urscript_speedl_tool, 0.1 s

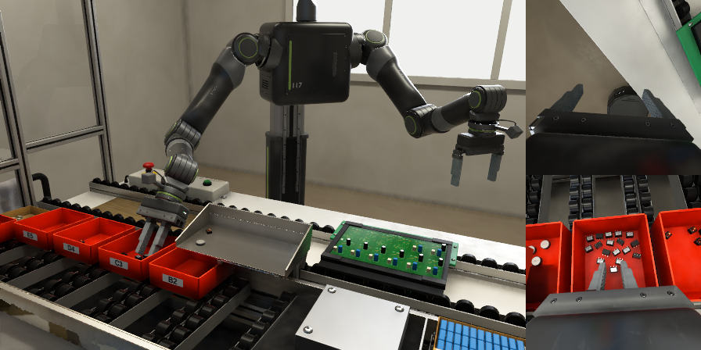R -263 473 852, -31 74 -60, -89 0 45, 26. L 555 365 1044, 0 100 0, -95 0 -31, 110. Camera 526, 0 32 95, 100 0 0

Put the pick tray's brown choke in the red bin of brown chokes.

speedl(in_tool([0.001, 0.000, -0.008, 0.00, 0.00, 0.00]), a=5) # right
rq_move(195) # right
speedl(in_tool([0.000, 0.000, 0.000, 0.00, 0.00, 0.00]), a=5) # left
rq_move(0) # left
